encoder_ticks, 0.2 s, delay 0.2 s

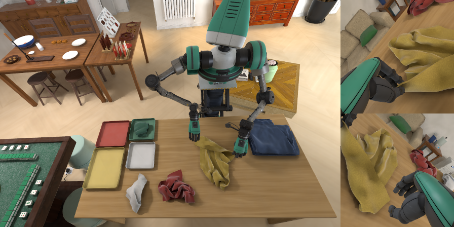R joints 61 68 -85 129 25 -64 77, 426 -194 78, 3 1 -100, 100 -1 3, 31, tips 15 25 124, 21 70 125, 4 72 125, -12 73 122, -28 75 109. L joints 38 19 -43 91 22 -70 24, 554 42 62, 0 0 -100, -94 33 0, 0, tips 17 -38 125, 24 -50 126, 4 -51 126, -13 -47 122, -28 -48 110. Torso joints 285. Base. Camera 1011 -276 1108, -61 -8 -79, -1 100 -9
2746,2823,1079,3514,2336,1322,2922,31,15,25,124,21,70,125,4,72,125,-12,73,122,-28,75,109,2486,2264,1555,3088,2297,1256,2319,0,17,-38,125,24,-50,126,4,-51,126,-13,-47,122,-28,-48,110,285,0,0,2048

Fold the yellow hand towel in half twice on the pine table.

2722,2743,1086,3422,2320,1266,3003,35,15,21,124,21,72,125,4,72,125,-12,73,122,-28,75,109,2486,2264,1555,3088,2297,1256,2319,0,17,-60,116,19,-37,120,5,-44,123,-13,-47,122,-28,-48,110,285,0,0,2048
